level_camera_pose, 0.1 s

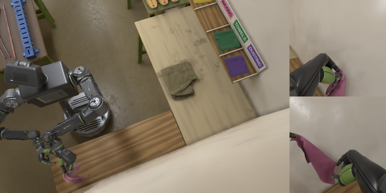R -535 1363 -36, 92 24 -31, -26 -22 -94, 15, tips 15 26 124, 15 68 125, 6 43 75, -10 41 66, -21 39 60. L -375 1141 -101, -6 52 -85, -97 17 18, 0, tips 13 -37 125, 17 -51 126, 6 -45 63, -10 -43 56, -22 -42 51. Base. Camera 1624, 3 96 28, 100 -4 0
R366841241592524469474478406015t500500500i500500500m500500500r500500500l500500500 L406785225494552415403517518000t500500500i500500500m500500500r500500500l500500500 B500500500

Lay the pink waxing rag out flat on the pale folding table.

R367843242590526466475466409015r500500499 Lt503486495i502512496m500501500
